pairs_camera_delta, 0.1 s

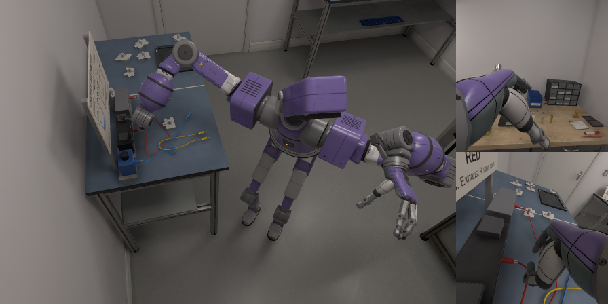R -383 -116 1399, -26 55 80, 9 -81 58, 11, tips 17 29 106, 18 65 108, 7 44 74, -10 40 66. L 384 167 783, -56 82 15, -42 -43 79, 96, tips 15 12 123, 21 -106 124, 4 -106 125, -13 -107 122. Base. Camera 1172, 4 -58 -81

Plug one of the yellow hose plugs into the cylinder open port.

R: position x=+24 y=-2 z=-5 rotation rx=-0.4 ry=+7.2 rz=+12.0 grip=+1 thumb thumb_x=+0 thumb_y=-1 thumb_z=+0 index index_x=+0 index_y=+1 index_z=+0 middle middle_x=+0 middle_y=+0 middle_z=-1 ring ring_x=+0 ring_y=+0 ring_z=+0 | L: position x=+0 y=+0 z=+0 | base forward=+0 left=+0 turn_left=+0.0
